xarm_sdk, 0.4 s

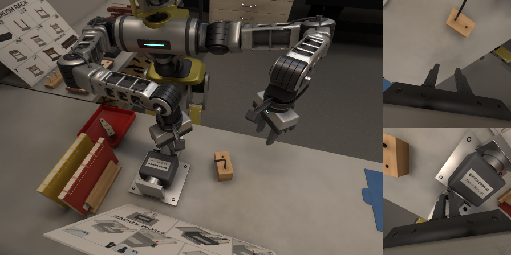R 420 128 82, 0 0 -100, 69 -72 0, 9. L 380 388 151, 0 -1 -100, -84 -54 0, 38. Base. Camera 774 268 638, -62 -14 -77, -18 98 -4
right.set_servo_cartesian([419.5, 128.2, 81.7, 180.0, 0.1, 43.9])
right.set_gripper_position(69)
left.set_servo_cartesian([380.4, 388.0, 151.4, 179.7, -0.2, -57.6])
left.set_gripper_position(291)
base.move(0.0, 0.0, 0.0)

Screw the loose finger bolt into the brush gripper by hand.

right.set_servo_cartesian([419.6, 128.0, 81.6, 180.0, 0.1, -10.9])
right.set_gripper_position(46)
left.set_servo_cartesian([380.4, 387.9, 151.5, 179.7, -0.1, -57.7])
